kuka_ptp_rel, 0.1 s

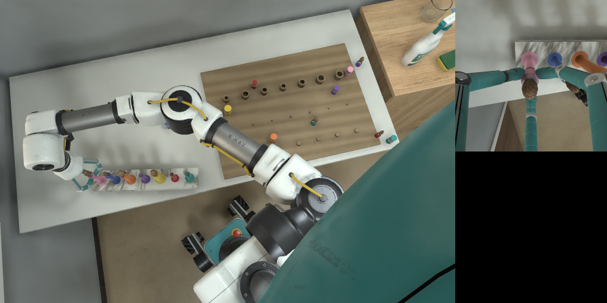R joints 86 -10 -89 54 -96 90 40, 528 225 135, -1 -1 -100, -92 -40 1, 15, tips 0 -15 198, 12 6 198, -11 6 198. Torso joints 382. Base. Camera 91 1 1212, 20 -16 -97, -62 -79 0

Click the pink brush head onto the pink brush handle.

PTP_REL {A1 -0.07, A2 0.03, A3 -0.05, A4 0.11, A5 -0.04, A6 -0.06, A7 0.08}
GRIP(23.7)
